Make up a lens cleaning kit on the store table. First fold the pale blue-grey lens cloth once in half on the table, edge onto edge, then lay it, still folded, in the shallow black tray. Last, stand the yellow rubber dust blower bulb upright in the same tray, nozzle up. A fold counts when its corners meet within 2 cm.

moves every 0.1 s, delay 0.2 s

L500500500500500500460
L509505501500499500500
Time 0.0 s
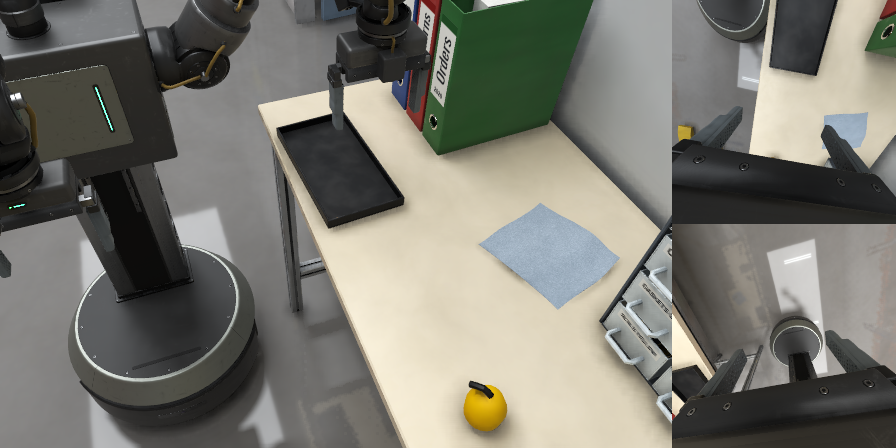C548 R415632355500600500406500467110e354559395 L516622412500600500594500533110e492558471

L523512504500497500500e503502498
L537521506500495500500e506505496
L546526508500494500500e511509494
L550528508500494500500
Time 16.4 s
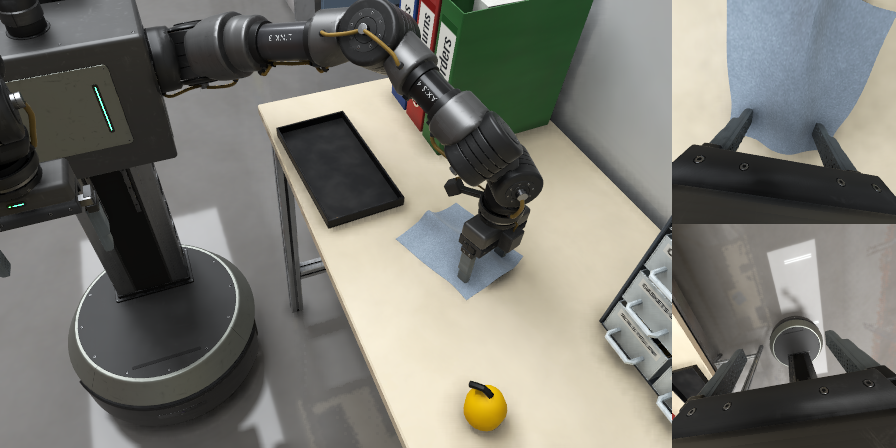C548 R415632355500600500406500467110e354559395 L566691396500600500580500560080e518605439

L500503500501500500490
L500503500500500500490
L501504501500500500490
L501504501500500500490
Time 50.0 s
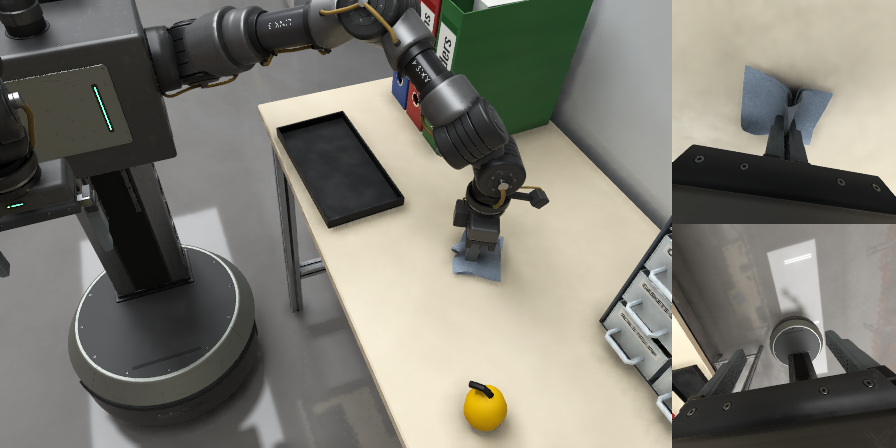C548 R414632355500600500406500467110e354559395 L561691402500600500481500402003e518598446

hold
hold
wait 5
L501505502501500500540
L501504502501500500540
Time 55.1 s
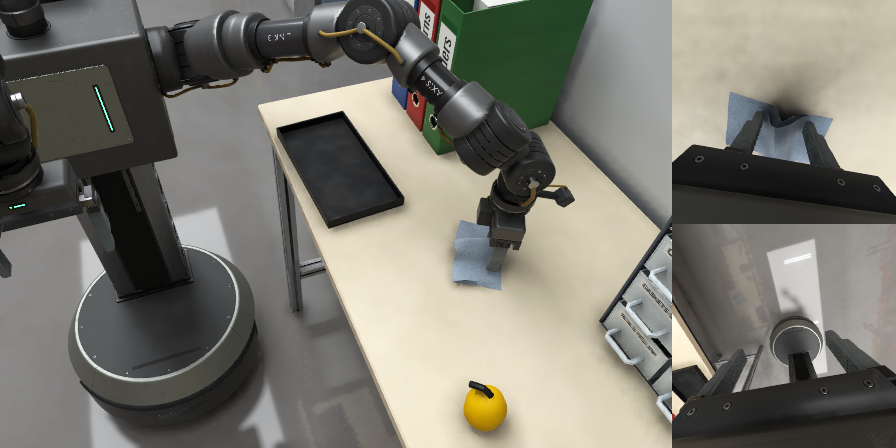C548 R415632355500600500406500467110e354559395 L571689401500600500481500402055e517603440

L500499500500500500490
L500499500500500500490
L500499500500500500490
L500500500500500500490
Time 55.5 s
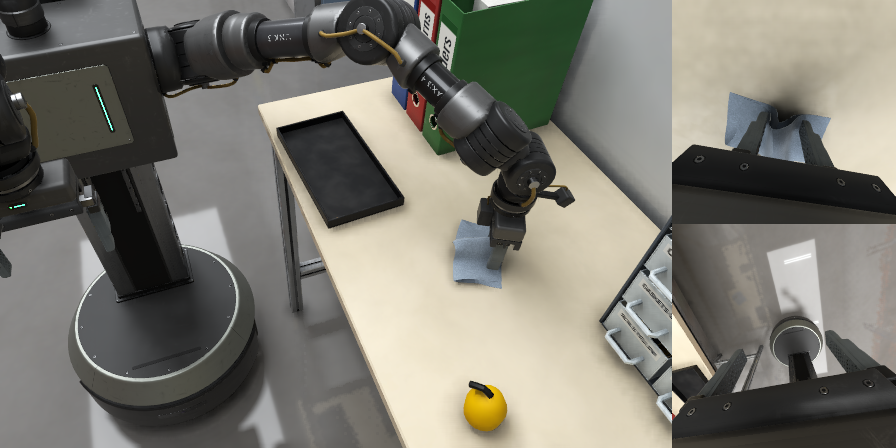C548 R415632355500600500406500467110e354559395 L571689401500600500481500402035e517603440

L499500500500500500490
L499500500500500500490
L500500500500500500490
L500500500500500500490
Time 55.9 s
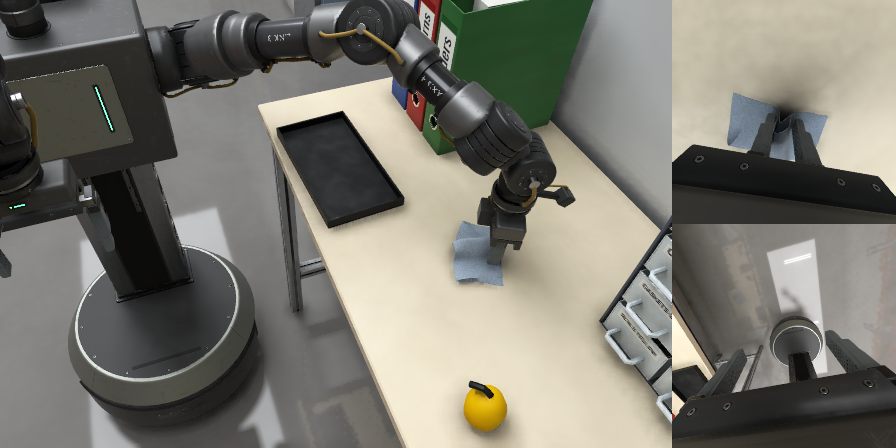C548 R415632355500600500406500467110e354559395 L571689401500600500481500402025e517603440

L500500500500500500490
L500500500500500500492
L500500500500500500493
hold
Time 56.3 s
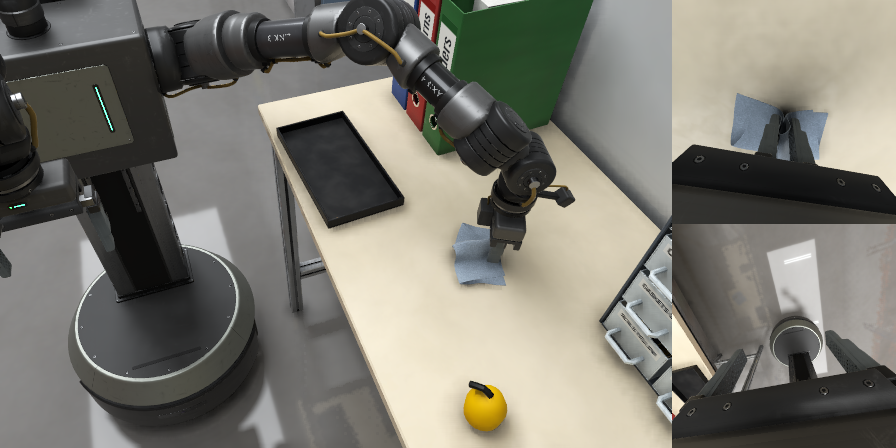C548 R415632355500600500406500467110e354559395 L571689401500600500481500402008e517603440

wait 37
L500500500500500500497
hold
hold
hold
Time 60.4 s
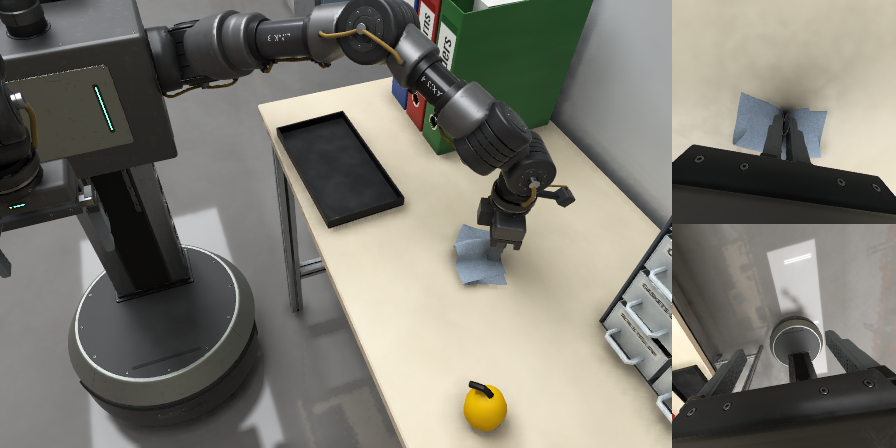C548 R415632355500600500406500467110e354559395 L571689401500600500481500402006e517603440

L500502501
hold
L500502501501500500507
hold
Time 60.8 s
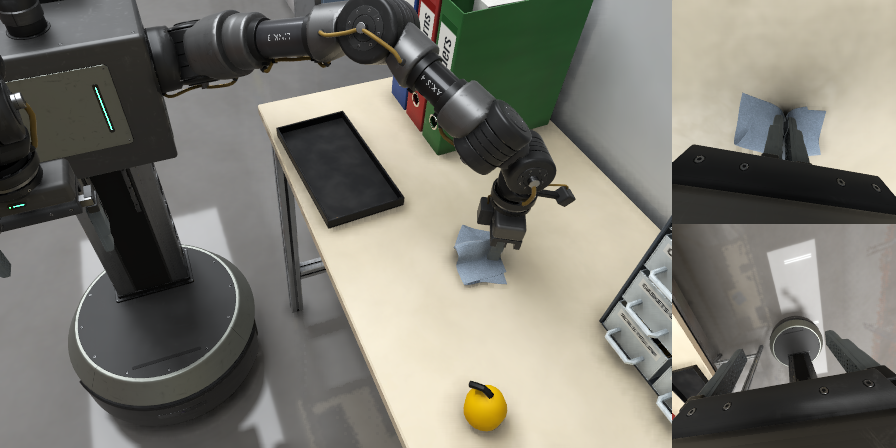C548 R415632355500600500406500467110e354559395 L571689401500600500481500402006e517603440

hold
L500501500500500500500
hold
hold
L500501500500500500490
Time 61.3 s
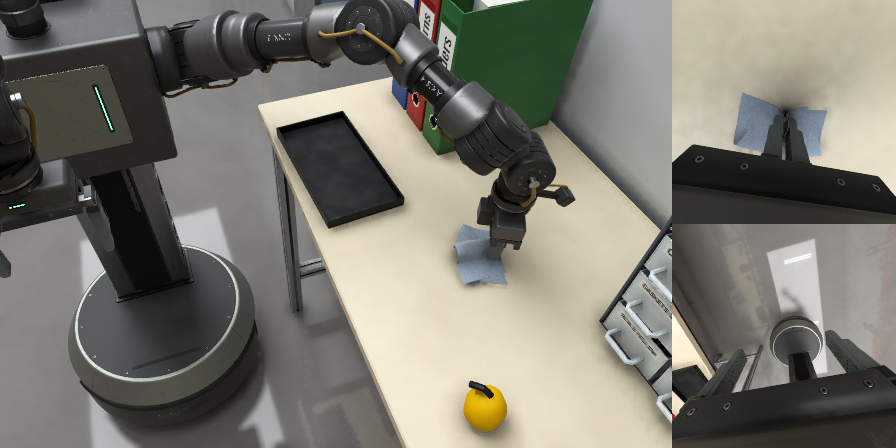C548 R415632355500600500406500467110e354559395 L571689401500600500481500402006e517603440

hold
hold
hold
hold
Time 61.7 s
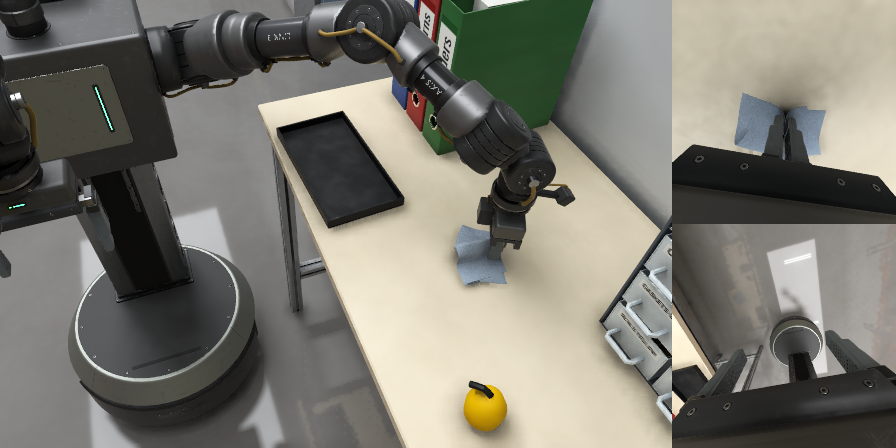C548 R415632355500600500406500467110e354559395 L571688401500600500481500402005e517602440

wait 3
L500502501500500500540
L500501501500500500540
L500500500501500500540
L500498500501500501540
L500496500501500501540
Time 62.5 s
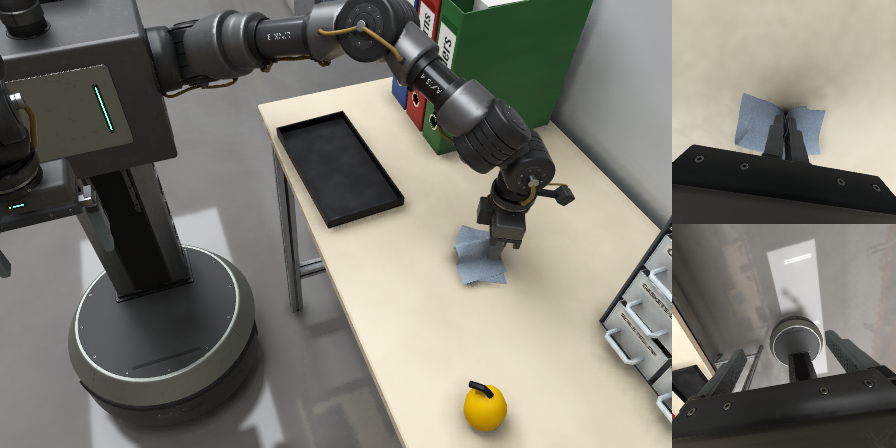C548 R415632355500600500406500467110e354559395 L571688401500600499481499402005e517602440

L500491501500500500540
L500479501500500500540
L499465500500500500540
L495456500500500500540
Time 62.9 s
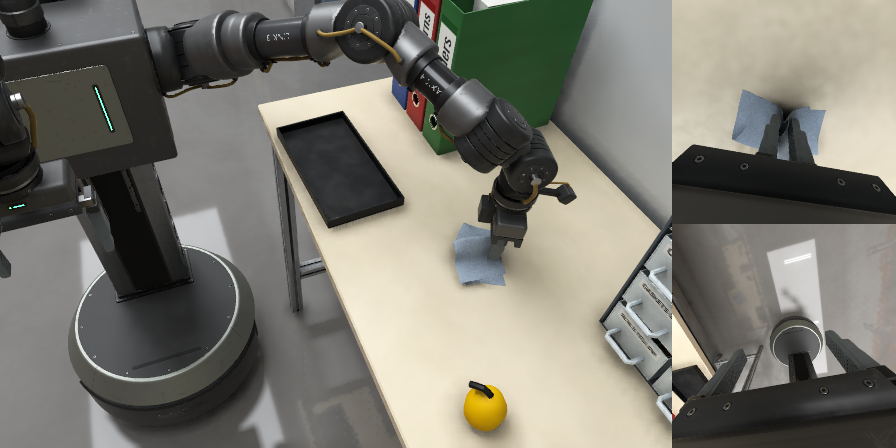C548 R415632355500600500406500467110e354559395 L571686401500600500481500402028e516600440

L490457501500500500535
L482471502
L478487503
L483497502
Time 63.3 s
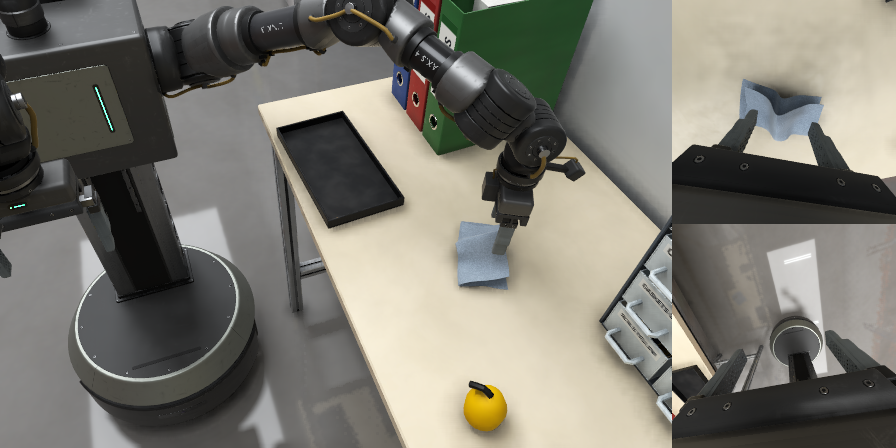C548 R415632355500600500406500467110e354559395 L569673401500600500481500402078e513593440

hold
L498500500
hold
hold
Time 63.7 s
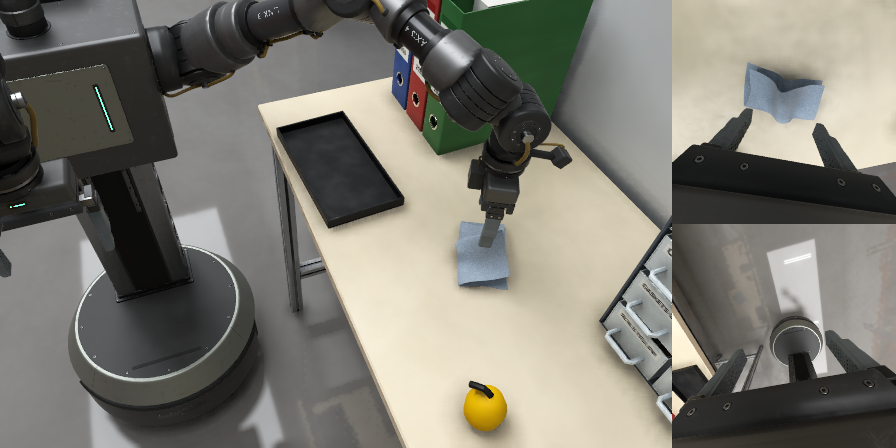C548 R415632355500600500406500467110e354559395 L563669402500600500481500402085e512588444

L493514502500500500525
L488528504
L486541504e515515515
L491544503e515520510
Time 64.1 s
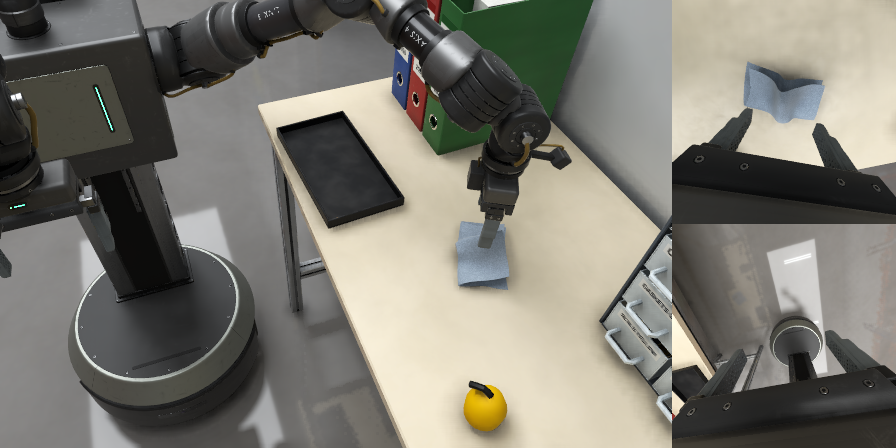C548 R415632355500600500406500467110e354559395 L562672402500600500481500402085e513589447

L495541502e513521505
L498532501
L499518500
L499507500
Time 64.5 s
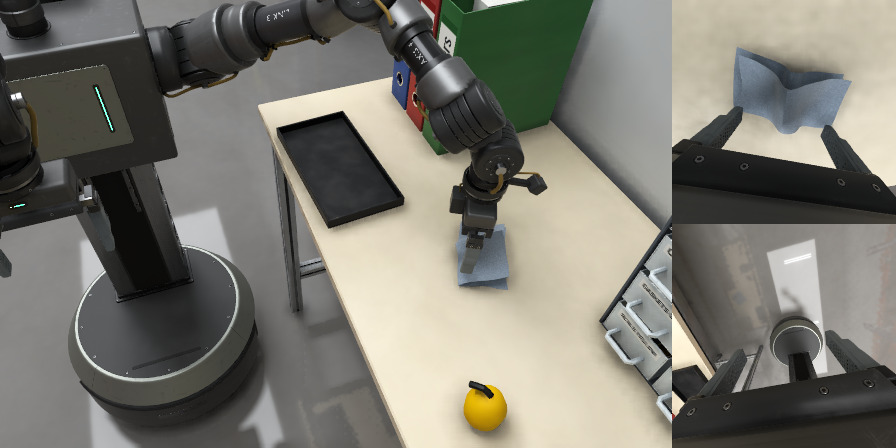C548 R415632355500600500406500467110e354559395 L559688403500600500481500402110e518596449

hold
hold
hold
L500501500
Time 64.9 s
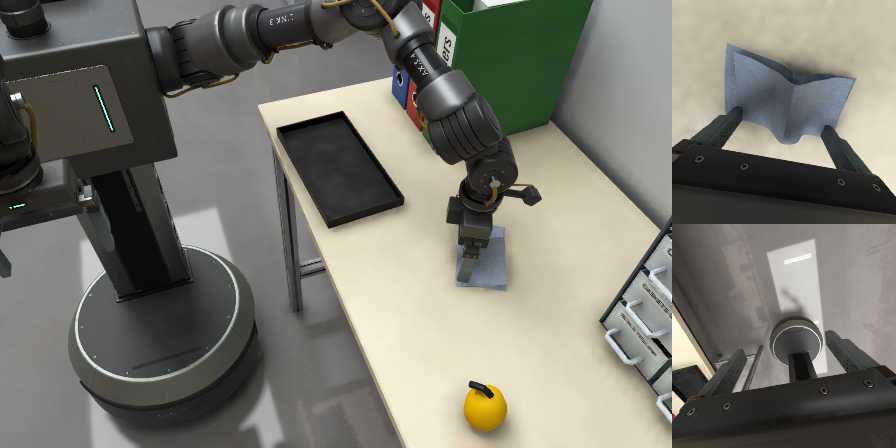C548 R415632355500600500406500467110e354559395 L558691403500600500481500402110e519597449

L500504500
L500507500
L500509500
L500511500
hold
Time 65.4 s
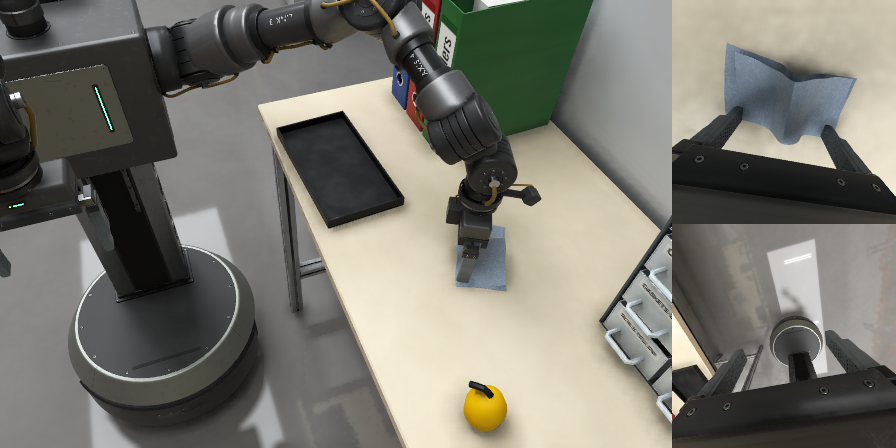C548 R415632356500600500406500467110e354559395 L558691403500600500481500402110e519597449

hold
L500511500501500501500
hold
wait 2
L501508501
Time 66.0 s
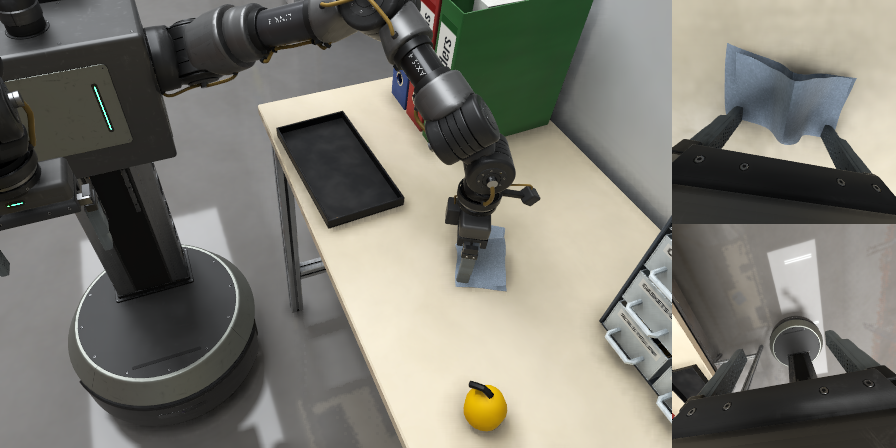C548 R414632356500600500406500467110e354559395 L558691403501600500481500402109e519597449

L501504501501500502500
L499501499
L497499497
L496499497
hold
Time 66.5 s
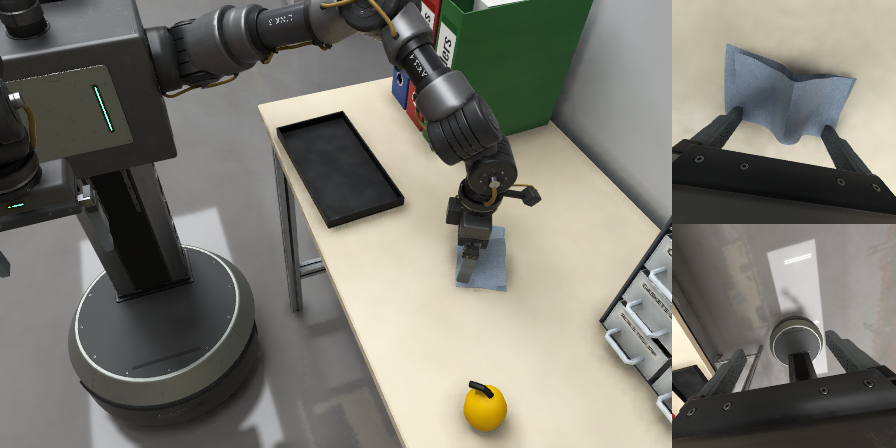C548 R415632355500600500406500467110e354559395 L558691403500600500481500402110e519597449

hold
hold
hold
L500499500500500500490
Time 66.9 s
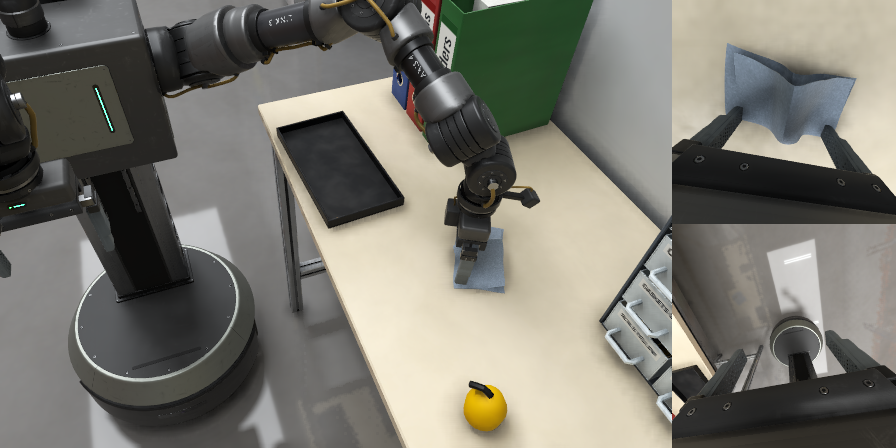C548 R415632355500600500406500467110e354559395 L557691402499600501481500402110e518596448

L499499500500500500490
L499499500500500500490
L500500500500500500490
L500500500500500500490
L500500500500500500490
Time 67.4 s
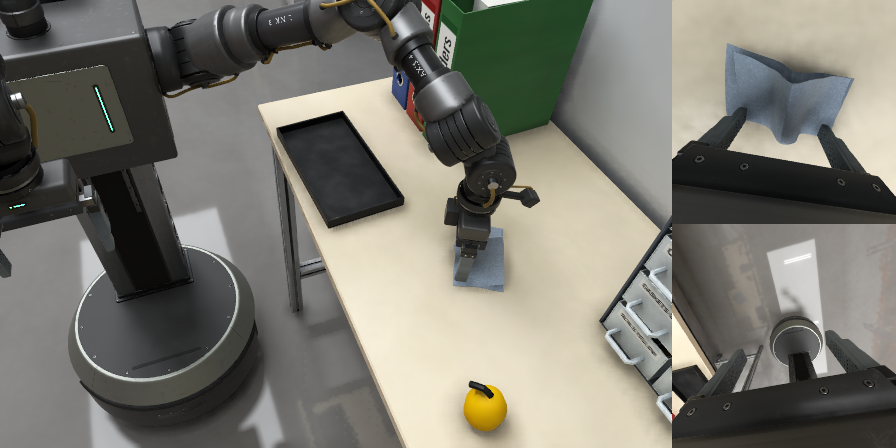C548 R415632355500600500406500467110e354559395 L557690402499600501482500402099e518596448

L500500500500500500490
L500500500500500500490
L500500500500500500490
L499500500500500500490
